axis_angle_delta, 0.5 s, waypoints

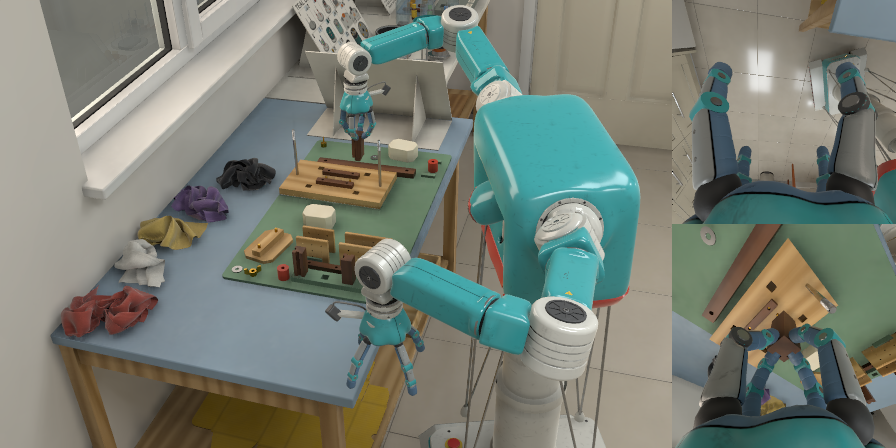R 374 -498 186, 0 0 -100, 38 92 0, 16, tips 0 -16 122, 16 0 122, 0 13 121, -13 0 121. L 383 397 219, 0 0 -100, 51 -86 0, 126, tips 0 73 123, 73 0 123, 0 -73 123, -73 0 123. Base. Camera 460 1419 1224, -1 -82 -57, -100 5 -6

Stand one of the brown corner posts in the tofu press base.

right position: -2.6 -3.7 -3.0; rotation: -0.23 0.97 -0.01 0.1; gripper: 0.1; thumb: 0.1 1.4 -0.8; index: -2.0 -0.6 -1.2; middle: 0.6 -0.6 -0.3; ring: 0.6 -0.6 -0.3
left position: 0.0 0.0 0.0
base: 0.0 0.0 0.0
